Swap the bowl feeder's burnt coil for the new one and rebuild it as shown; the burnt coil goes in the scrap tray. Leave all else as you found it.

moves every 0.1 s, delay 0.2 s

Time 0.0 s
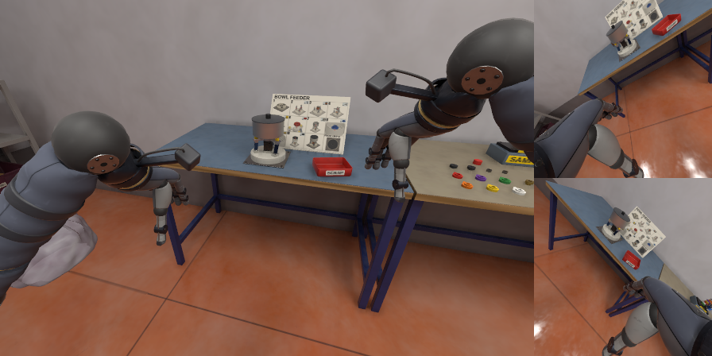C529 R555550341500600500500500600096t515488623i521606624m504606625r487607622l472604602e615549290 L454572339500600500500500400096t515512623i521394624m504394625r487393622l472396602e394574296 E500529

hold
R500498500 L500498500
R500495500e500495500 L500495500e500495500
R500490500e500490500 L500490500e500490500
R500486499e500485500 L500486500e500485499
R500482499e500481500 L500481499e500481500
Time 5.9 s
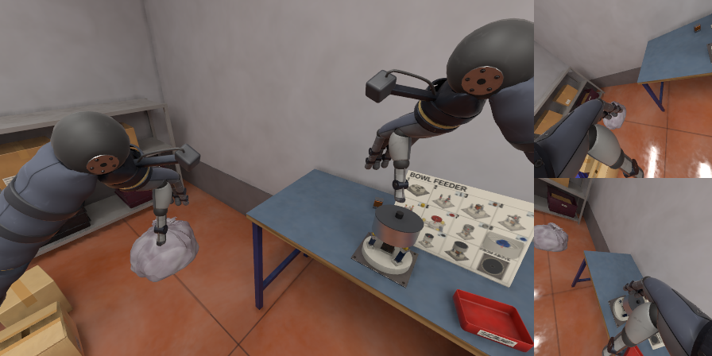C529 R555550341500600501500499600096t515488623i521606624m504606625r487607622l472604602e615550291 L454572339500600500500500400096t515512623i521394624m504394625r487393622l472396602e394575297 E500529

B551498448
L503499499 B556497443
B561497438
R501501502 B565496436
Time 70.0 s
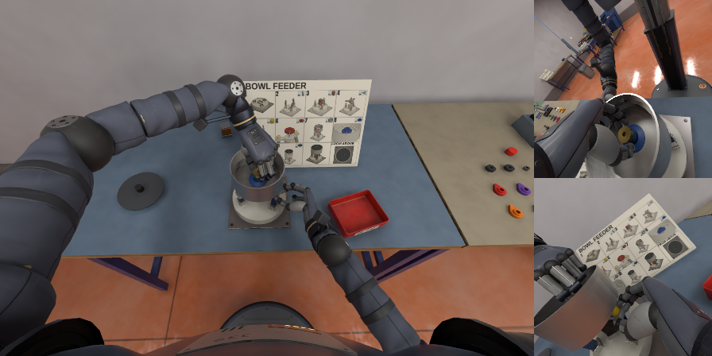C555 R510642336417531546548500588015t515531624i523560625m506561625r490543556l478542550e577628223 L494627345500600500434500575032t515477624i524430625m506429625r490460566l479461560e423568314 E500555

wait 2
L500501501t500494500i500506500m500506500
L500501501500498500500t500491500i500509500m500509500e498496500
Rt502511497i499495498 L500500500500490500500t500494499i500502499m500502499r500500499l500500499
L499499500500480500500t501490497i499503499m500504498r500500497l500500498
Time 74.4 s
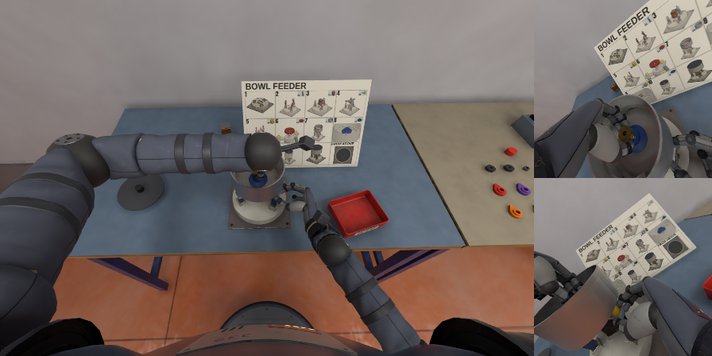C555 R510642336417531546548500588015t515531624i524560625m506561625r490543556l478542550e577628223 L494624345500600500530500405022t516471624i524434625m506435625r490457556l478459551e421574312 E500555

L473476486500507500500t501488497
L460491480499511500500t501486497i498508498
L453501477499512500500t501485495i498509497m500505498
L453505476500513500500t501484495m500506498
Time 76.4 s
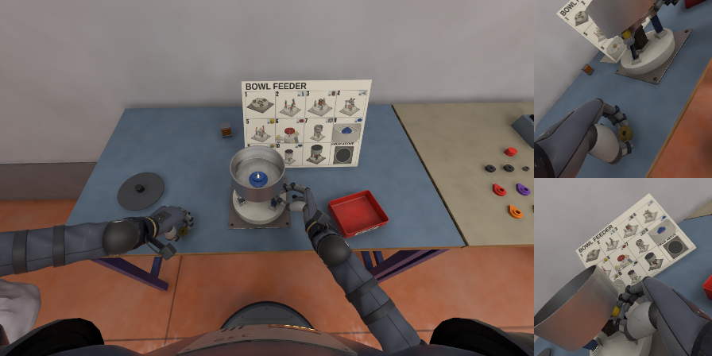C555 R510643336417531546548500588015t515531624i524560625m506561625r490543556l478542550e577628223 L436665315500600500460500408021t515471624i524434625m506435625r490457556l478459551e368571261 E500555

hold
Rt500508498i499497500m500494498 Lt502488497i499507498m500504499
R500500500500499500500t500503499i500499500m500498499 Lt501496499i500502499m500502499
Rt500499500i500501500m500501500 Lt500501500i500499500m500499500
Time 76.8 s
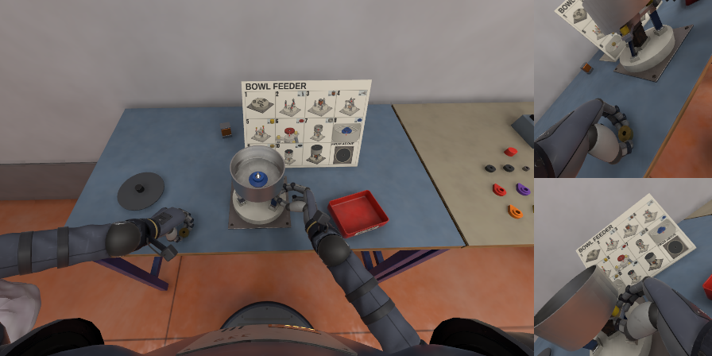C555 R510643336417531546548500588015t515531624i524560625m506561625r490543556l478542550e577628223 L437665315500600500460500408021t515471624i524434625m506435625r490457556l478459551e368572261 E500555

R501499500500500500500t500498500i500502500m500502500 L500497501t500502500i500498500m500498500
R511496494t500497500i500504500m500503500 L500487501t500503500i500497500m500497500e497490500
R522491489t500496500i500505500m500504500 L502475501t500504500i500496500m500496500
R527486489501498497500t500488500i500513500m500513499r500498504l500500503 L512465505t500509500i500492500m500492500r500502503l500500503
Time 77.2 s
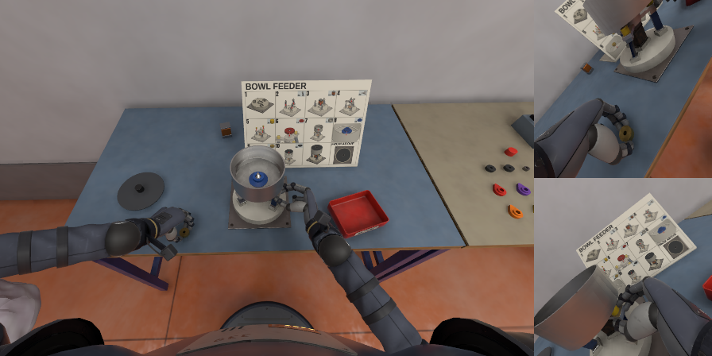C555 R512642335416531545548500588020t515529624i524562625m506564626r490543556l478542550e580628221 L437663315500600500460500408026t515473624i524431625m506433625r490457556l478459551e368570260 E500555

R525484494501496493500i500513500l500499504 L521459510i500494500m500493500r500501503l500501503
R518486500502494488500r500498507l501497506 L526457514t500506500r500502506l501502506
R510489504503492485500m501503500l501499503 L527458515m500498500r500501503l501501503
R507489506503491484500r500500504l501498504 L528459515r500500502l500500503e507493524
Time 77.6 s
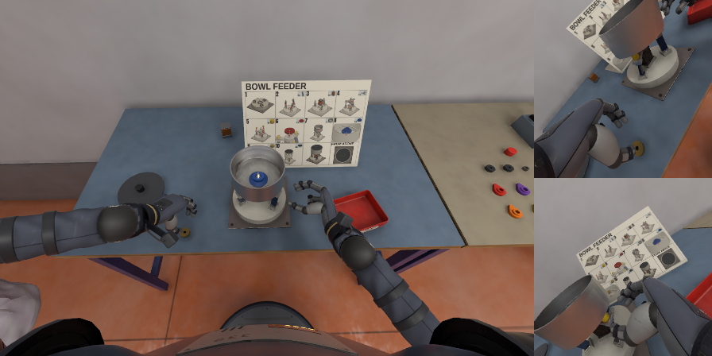C555 R522636332418539542543494590044t515518624i524576625m506577625r490541560l478541554e595621223 L444646319500600500460500408042t515481624i524424625m506425625r490458560l478460554e368566264 E500555

R506488506502490484500r500500502l501499503 L528459514r500500502l500500502e510491528
R507487506502490484500r500500502 L528459514
R508487507503491484500r500500502 L529459515r500500502
R507487507503491484500l500500501 L532463516r500500502l501500501
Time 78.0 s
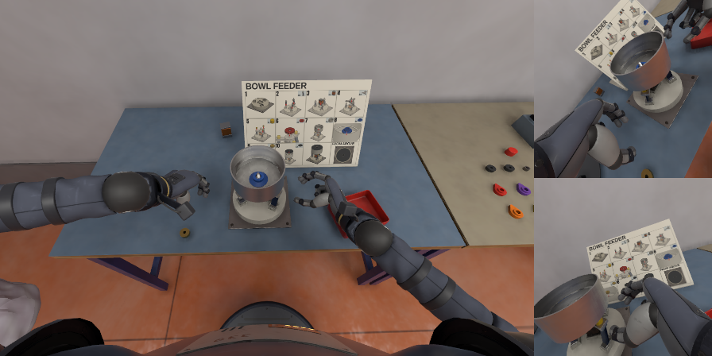C555 R525632334424557532526481595046t515516624i524577625m507577625r490540564l479539559e611612237 L456628325500600500460500408043t515482624i524424625m506424625r490459563l478460558e372562275 E500555

R506488507502491484500 L535468518
R506488506502491484500 L540478521e533494542
R507487506503491484500 L544488523r500501501l500501501e538497542
R507487507503490484500 L546495524e540502538
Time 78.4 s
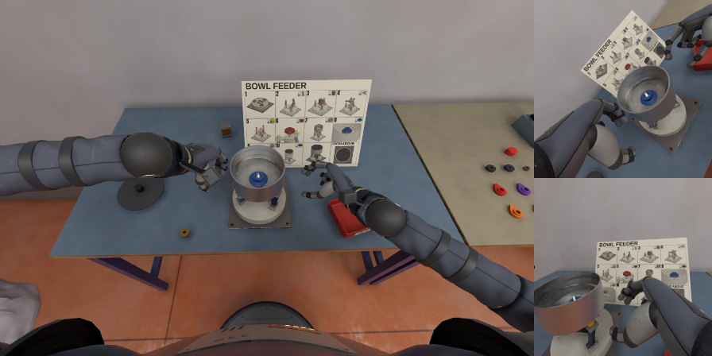C555 R529627337438575525506473596046t515516624i524577625m507577625r490541566l479539560e621601250 L474614334500600500460500408043t515482624i524424625m506424625r490459565l479460559e383559291 E500555

R506488507502490484500 L545501523e541505533
R506488506502491484500 L537517518e535510524
R505487505503491484500 L526531513
R505487505503491484500 L513536507
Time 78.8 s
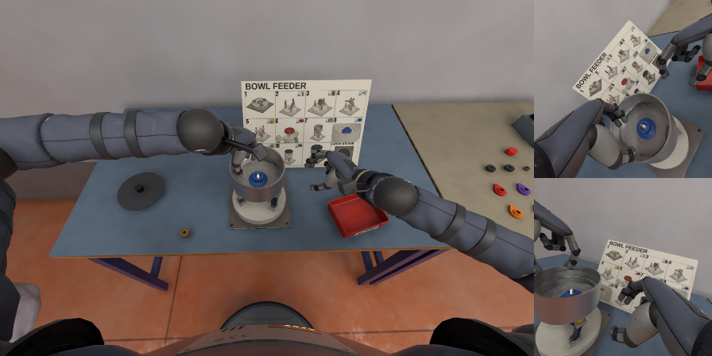C555 R532622339453586521487470595046t515516624i524577625m507577625r490541566l479539560e625590260 L490616343499600500460499408043t515482624i524424625m506424625r490460566l478461560e400561306 E500555

R504489505502491484500 L503534502
R503491504502493488500 L498526500
R502493503501495492500 L499516499
L499507499
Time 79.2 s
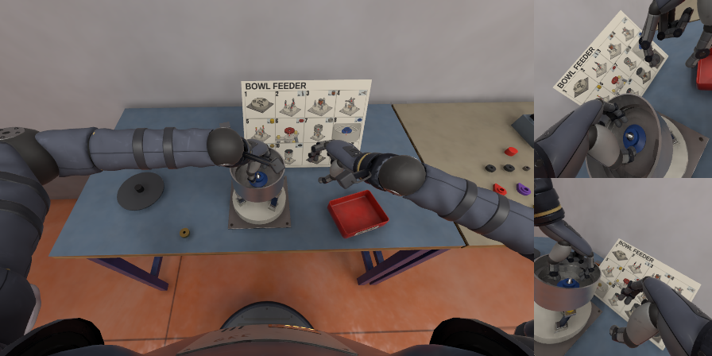C555 R535618341470594519469471591046t515516624i524577625m507577625r490541566l479539560e626584267 L494630345500600500460499408043t515483624i524424625m506424625r490460566l478461560e405569307 E500555

L500502499
R500500500500500500500
hold
Lt500496500i500504500m500504500
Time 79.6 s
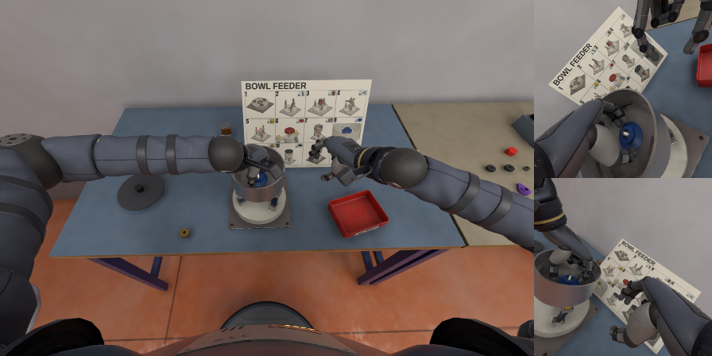C555 R535617342473595519466473590046t515516624i524577625m507577625r490541566l479539560e626583268 L494631345500600500460500408043t515482624i524424625m506424625r490460566l478461560e405570306 E500555

R500500500 Lt500495500
Li500504500m500504500
L500500500t500496500i500504500m500504500
Lt500497500i500504500m500504500
Lt500497500i500504500m500504500
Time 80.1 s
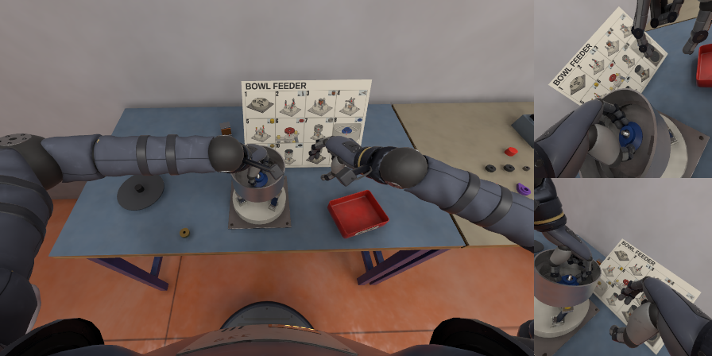C555 R535617342473594519466473590046t515516624i524577625m507577625r490541566l479539560e626583268 L494631345500600500460500408034t515478624i524429625m506429625r490460566l478461560e405570306 E500555

Lt500497500i500504500m500504500
Lt500496500i500504500m500504500
Li500499500m500504500
Lt500501500m500505500
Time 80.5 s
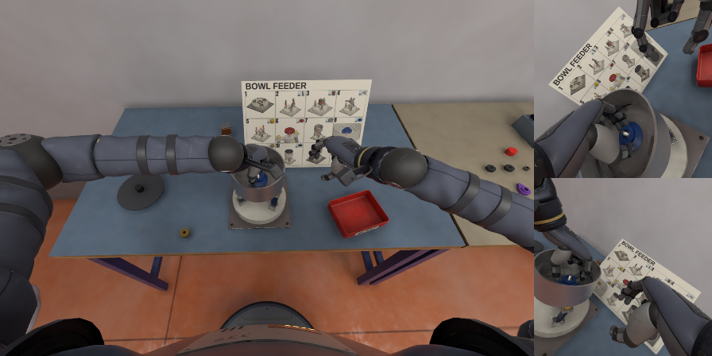C555 R536617342473594519466473590046t515516624i524577625m507577625r490541566l479539560e626583268 L494631345500600500460500408026t515475624i524433625m506434625r490460566l478461560e405570306 E500555

Lt500496499i499503499m500502499
Lt501489497i499507499m500504498r500500498l501499498
Lt501482495i499509498m499507497r500500497
Lt501482495l501499497
Li499508498r500500497l501500497
R500500500500499500500t500504500i499496500m500496500 L500498500m500507497r500500497
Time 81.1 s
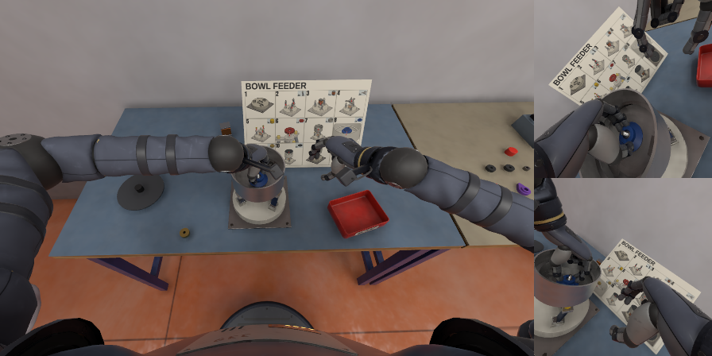C555 R536617342473594519466473590046t515516624i524577625m507577625r490541566l479539560e626583268 L494631345500600500460500408024t515473624i524434625m506435625r490460563l479460557e405570306 E500555

R498499501500495499500t500505500m500495500 L500487500t502484496l500500498
R495497502500491498500i500495500 L499472500r500500497l500500498e495484502
R493496502500486497500t500504500i500496500m500495500 L492460498e490475500
R492495502500483497500t500504500i500496500m500495500 L484456495i498509498r500499497l500499498e482473495
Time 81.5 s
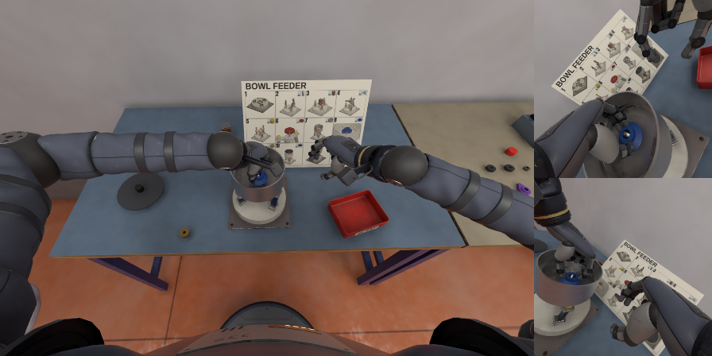C555 R535617342473595517460473587038t515520624i524573625m507573625r490541566l479539560e626581269 L494626345500600500460500408024t515473624i524434625m506435625r490460560l479460555e404567307 E500555

R491495503500482497500i500497500 L469468491e470480484
R490495503500481497500i500499500m500499500 L455484487e458489471
R490495503499481497500t500507498i500497499m500497499r500500499l500500499 L448496486r500499498l500499498e455493463
R490495503499482497500t500502500i500499500m500499500r500499500l501500500 L447503485e457494458
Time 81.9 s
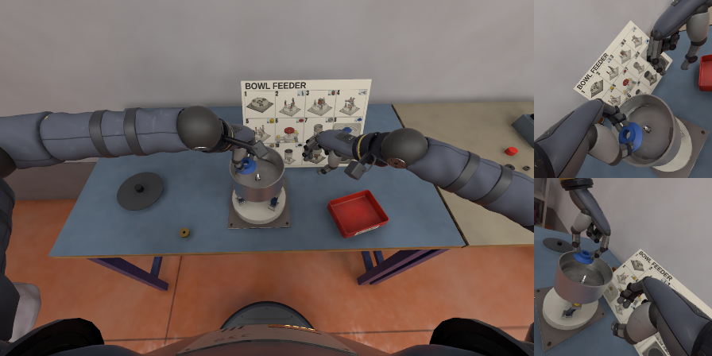C555 R531615343475596510436476573030t515524624i524569625m507568625r490541566l479539560e624576275 L481612341500600500460500408024t515473624i523434625m506435625r490459558l478459553e391559300 E500555

R491495502500482496500t501508499i500497500m500496499r500500499l500500498 L449510485
R492496502500481496500t500498501i500501501m500502501r500500501l500500501 L452516486r500498499
R491496503499481497500 L454523487
R491495503499482497500l500500501 L455527488
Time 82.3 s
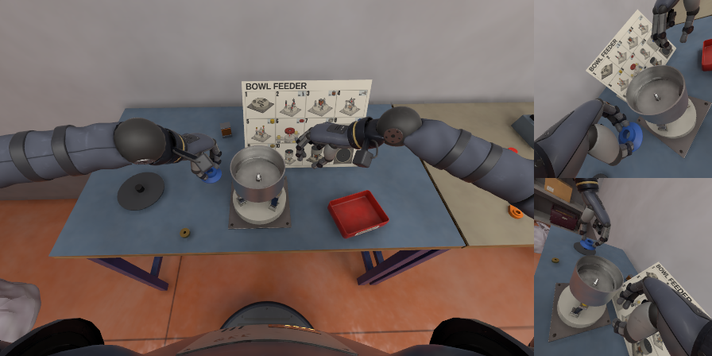C555 R527613344479598501415481550023t515529624i524567625m507567625r490540565l479539559e621574283 L456617334500600500460500408024t515473624i523434626m506435625r490457556l478459551e375558281 E500555

R491496502500482497500m500501500 L455529488
R491497502500481496500t500499500 L455528488
R489497502500482495500 L455528487
R486497502501483495500e480496521 L456528487
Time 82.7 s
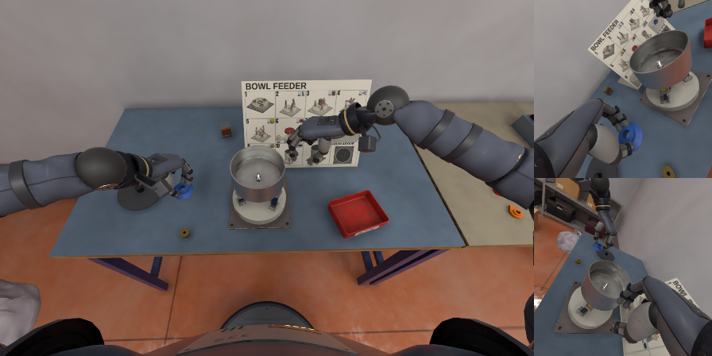C555 R523612345484599496405485528028t515526624i524568626m507569625r490540566l478539560e614575291 L439628329500600500460500408024t515473624i523434626m506435625r490457555l478459551e366558262 E500555

R480500501503484492500e477493523 L455529488
R476504500505486491500 L455529488
R480514499505490493500 L455529487
R487523499503494495500 L456528487
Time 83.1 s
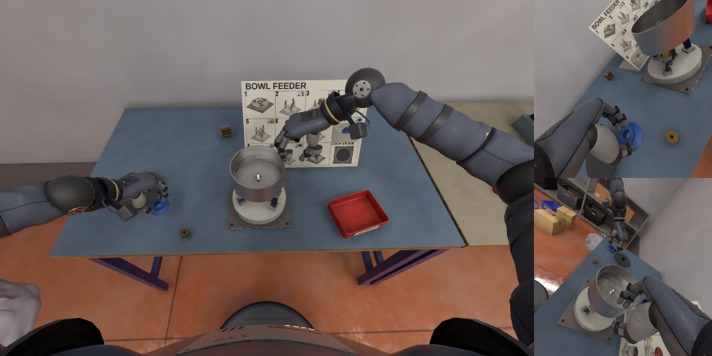C555 R514612345497600498400497502028t515526624i524568626m507569625r490540566l478539560e604573300 L417642323500600500460500408023t515473624i523434626m506435625r490457555l478459551e363555248 E500555

R495524499 L456527487
R500518500501499500500 L459528488
R501510500 L469530491
R500503500500500500500 L481530495
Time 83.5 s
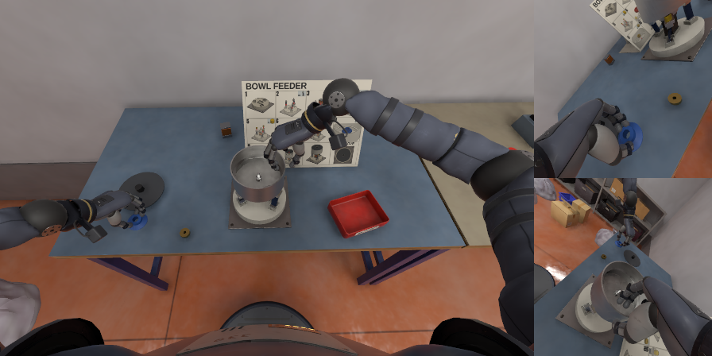C555 R512621345500600500400500497028t515526624i524568626m507569625r490540566l478539560e600576302 L398655318500600500460500408023t515473624i523434626m506435625r490457555l478459551e362554242 E500555

L491523498
L497515500
L500506500
L501501500
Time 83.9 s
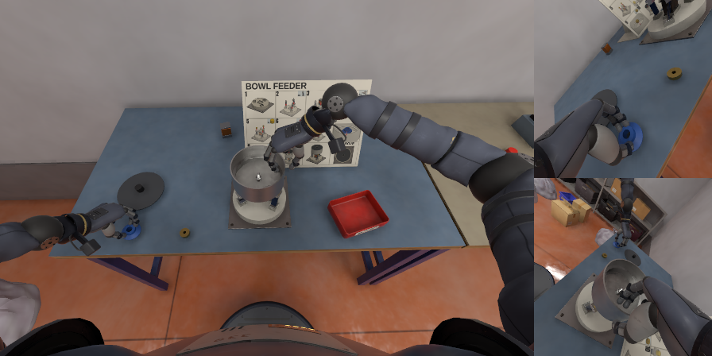C555 R512622345500600500400500497028t515526624i524568626m507569625r490540566l478539560e600577302 L395664317500600500460500408023t515473624i523434626m506436625r490457555l478459551e363557246 E500555

hold
hold
Lt501488497i499507498m500505499
L500499500t500496499i500503499m500502499
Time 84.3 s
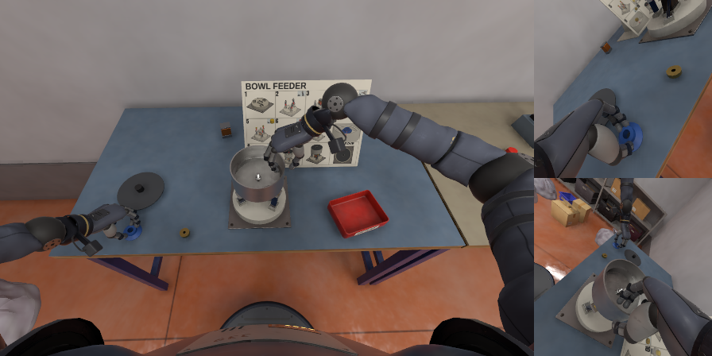C555 R512622345500600500400500497028t515526624i524568626m507569625r490540566l478539560e600577302 L395664317500600500460500408023t515473624i523434626m506436625r490457555l478459551e363558246 E500555

Lt500501500i500499500m500499500
L500496500t500502500i500498500m500498500
L502486501t500503500i500496500m500497500
L506475502500501500500t500504500i500496500m500496500
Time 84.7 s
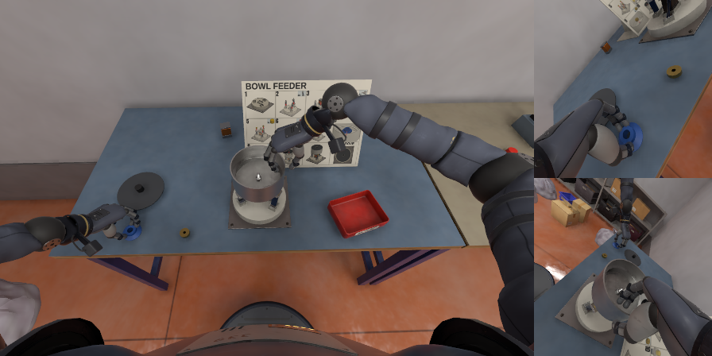C555 R512622345500600500400500497028t515526624i524568626m507569625r490540566l478539560e600577302 L395663317500600500460500408028t515475624i523432626m506434625r490457555l478459551e363557246 E500555

L518470505500507500500t500507500i500492500m500491500r500502504l500500503
L531471510500514500500i500494500l500501503
L540472514500517500500r500502507l501502506
L545472515499518499500m500498500l500501504
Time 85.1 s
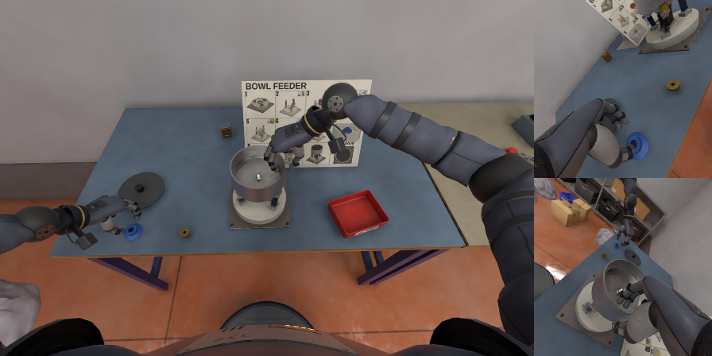C555 R512622345500600500400500497028t515526624i524568626m507569625r490540566l478539560e600577302 L405650321499600500448500415042t515482624i523424626m506425625r490459559l478459554e362554244 E500555

L546472515499519499500l500500503e502501523
L546472515500519500500r500500502l500500502
L545471516500519500500r500500502
L546471515500519500500
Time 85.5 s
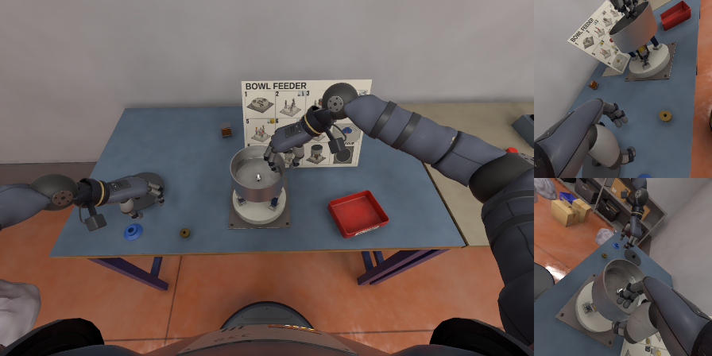C555 R512622345500600500400500497028t515526624i524568626m507569625r490540566l478539560e600577302 L422639326500600500428500430044t515483624i524424625m506424625r490459563l478460557e364555252 E500555

L545471516500519500500r500500502l501500501
L545471515500518500500
L545472515500518499500e517497540
L545472515500519499500e521493543
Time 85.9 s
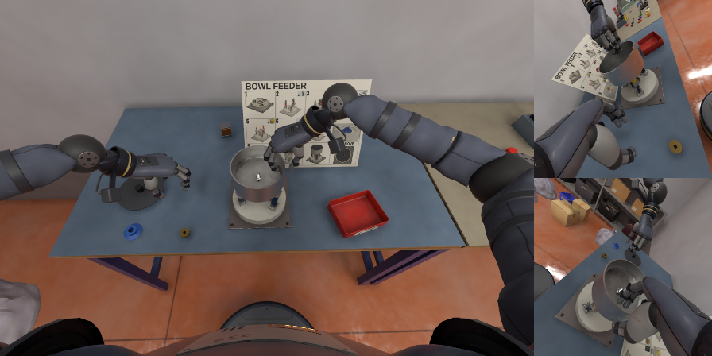C555 R512622345500600500400500497028t515526624i524568626m507569625r490540566l478539560e600577302 L442627333499600500412499453044t515483624i524424625m506424625r490459566l479460559e368556268 E500555

L542474515500519500500e523495541
L539478513500518500500l500501501e524498537
L543483514500517500500e530499539
L546491515500515500500e535502540
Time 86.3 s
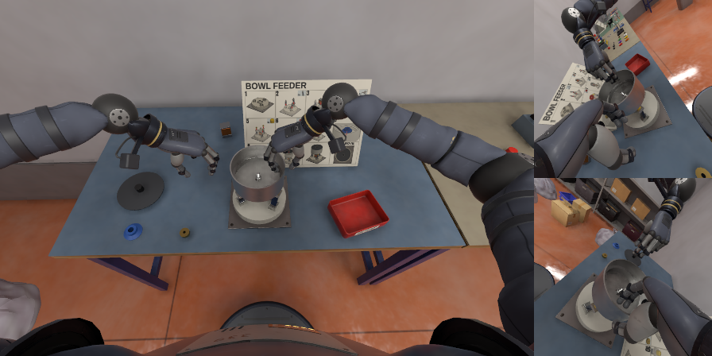C555 R512621345500600500400500497028t515526624i524568626m507569625r490540566l478539560e599576302 L463614340500600500401500483044t515483624i524424625m506424625r490459566l479461559e378554285 E500555

L535507512500510500500e529508529
L519522507500506500500e517512515
L506522502e508510506
L500515500e502507501
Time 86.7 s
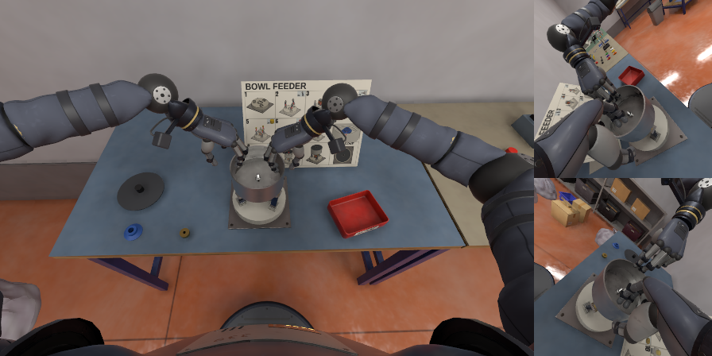C555 R512622345500600500400500497028t515526624i524568626m507569625r490540566l478539560e599577302 L475618344499600500400499497044t515483624i524424625m506424625r490459566l479461560e390557298 E500555

L499507499
hold
hold
hold
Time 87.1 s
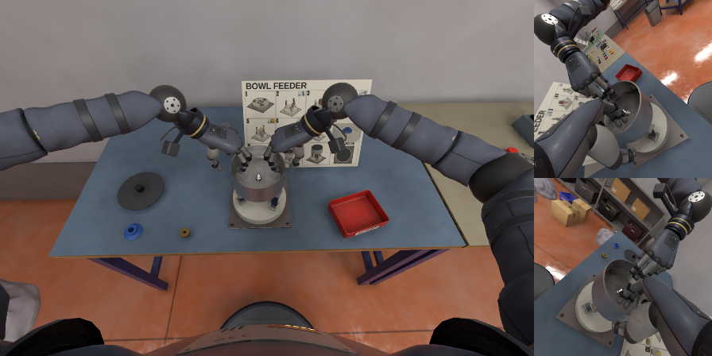C555 R512621345500600500400500497028t515526624i524568626m507569625r490540566l478539560e600577302 L476622344500600500400500498044t515483624i524424625m506424625r490459566l479461560e391558299 E500555

Rt500504500i500495500m500496500 Lt500496500i500504500m500504500
Rm500495500 L499500500t500495500i500505500
Rt500504500i500494500m500495500 Li500505500m500504500
Rt500504500i500494500m500495500 Lt500496500i500505500m500504500
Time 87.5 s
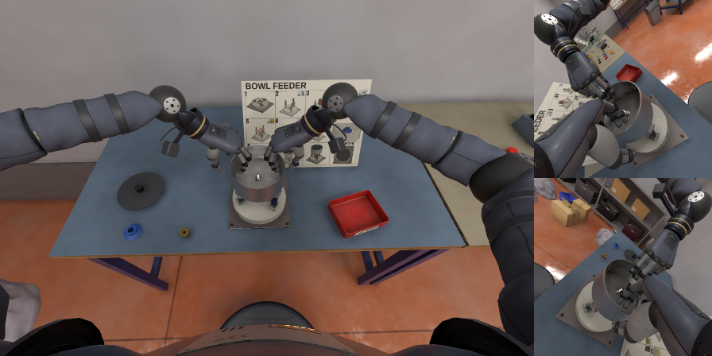C555 R512621345500600500400500497022t515528624i524565626m507566625r490540566l478539560e600577302 L476622344500600500400500497038t515480624i524427625m506427625r490459566l479461560e391558299 E500555

Ri500494500m500495500 Li500505500m500504500
Rt500503500i500494500m500495500 Lt500497500i500505500m500504500
Rt500504500i500494500m500495500 Lt500497500i500505500m500504500
Rt500504500i500494500m500495500 Lt500497500i500505500m500504500
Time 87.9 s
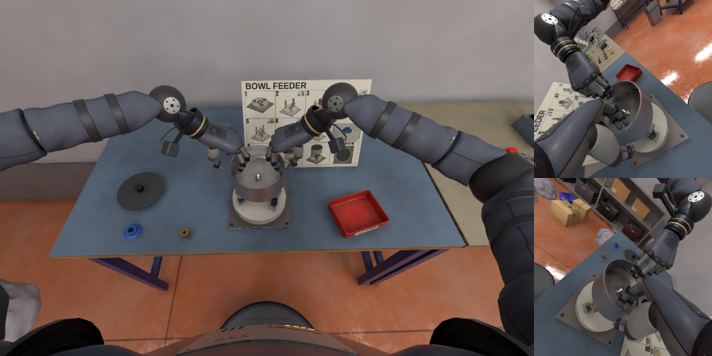C555 R512621345500600500400500497012t515532624i524558626m507560625r490540566l478539560e599577302 L476622344500600500400500497029t515476624i524433626m506431625r490459566l479461560e391558299 E500555

Rt500504500i500494500m500495500 Lt500496500i500505500m500504500
Rt500504500m500495500 Lt500496500i500506500m500504500
Rt500504500i500498499m500495500 Lt500496500i500506500m500504500
Rt500501500i499496499m500499500 Lt500496500i500506500m500504500
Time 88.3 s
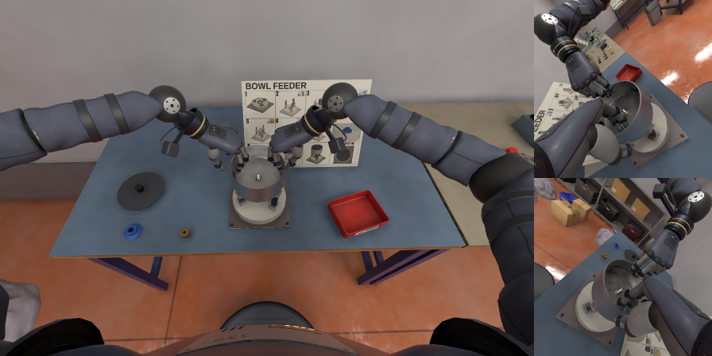C555 R512621345500600500400500497003t515536624i524553627m507554626r490540566l478539560e600577302 L476622344500600500400500497020t515472624i524439626m506436625r490459566l479461560e391558299 E500555

Rt501509497i498493498m499496498r500500499l501500499 Lt500496500i500506500m500505500
Rt502517493i497490496m499493495r500500497l501500497 Lt500496500i500501499m500505500
Rt502522491i497488495m499491494 Lt500496500i500500499m500505500
Rt502520492i497487495r500500497l501500497 Lt500496500m500505500
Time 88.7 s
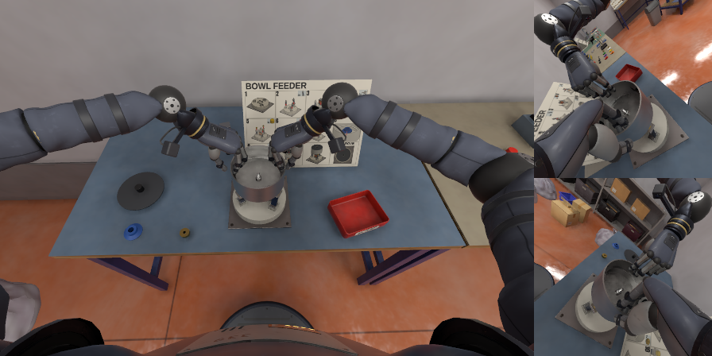C555 R512621345500600500400500497000t515538624i524551626m506552625r490540564l479539558e600577302 L476622344500600500400500497009t515467624i524443626m506442625r490459566l479461560e391558299 E500555

Rt502520492m499490495r500500497l501500497 Lt500496500m500499500
Lt500496500m500499499
Rt502521492r500500497l500500498 Lt500496500
Rr500500497l500500498 Lt500496500
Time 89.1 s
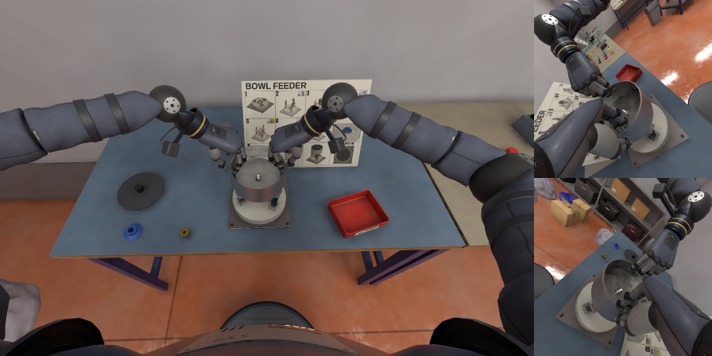C555 R512622345500600500400500498000t516538624i526551626m507552625r491540561l480539555e600577302 L476622344500600500400500497005t515462624i524442625m506442625r490459566l479461560e391558299 E500555

Lt500496500
Rr499501497l500501498 Lt500496500
Lt500496498i499503499m500503499l500499499
Lt501489495i498507497m500507497r500500497l500500498
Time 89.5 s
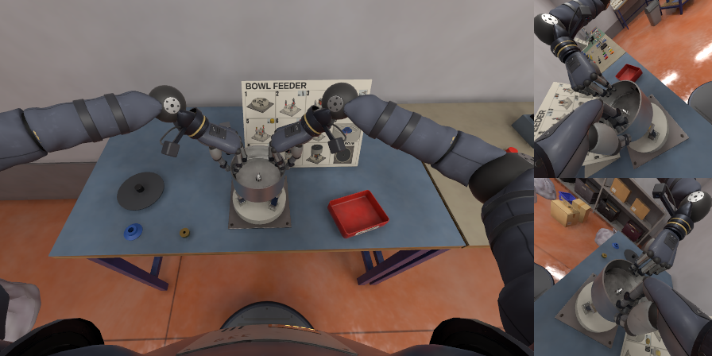C555 R512621345500600500400500498000t516537624i526550626m507552625r490541558l479540552e600577302 L476622344500600500400500497002t515459625i524442626m506441625r490459566l479461560e391558299 E500555

Lt502482491i498511496m499510495l501500497
Rt502522491i494487495r500502499l500501499 Ll501500497
Lt502483493r500500497
Ll501500497
Lr499500497
Lr499500497l500500498
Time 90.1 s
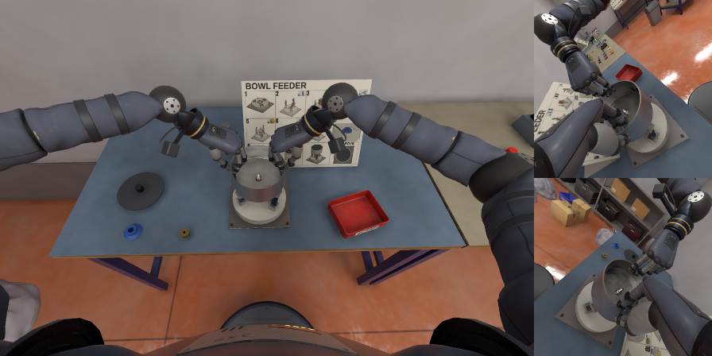C555 R512622345500600500400500498000t515538624i523551626m507552625r490543556l478541551e600577302 L476622344500600500400500497000t515457623i524443625m506443624r491459562l479461556e391559299 E500555

R500500500 Ll500500498
Lr500499497
Ll500499498
R500497500 L500497500
R500485500 L500485500
